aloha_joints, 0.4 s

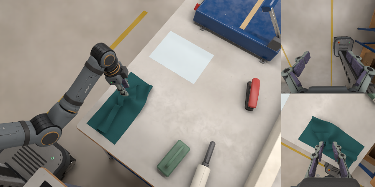R joints 39 23 79 4 -111 46, 584 -428 106, 9 -27 -96, -85 -53 6, 29. L joints -7 129 122 121 -65 27, 402 337 219, 0 0 -100, 0 -100 0, 106. Torso joints 730. Camera 279 -712 975, 34 23 -91, 59 -81 1
[-0.123, 2.244, 2.123, 2.107, -1.127, 0.472, 1.00, 0.674, 0.397, 1.382, 0.071, -1.932, 0.807, 0.27, 0.730]

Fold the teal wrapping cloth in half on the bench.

[-0.123, 2.244, 2.123, 2.108, -1.127, 0.471, 1.00, 0.754, 0.426, 1.228, 0.142, -1.914, 1.093, 0.31, 0.730]
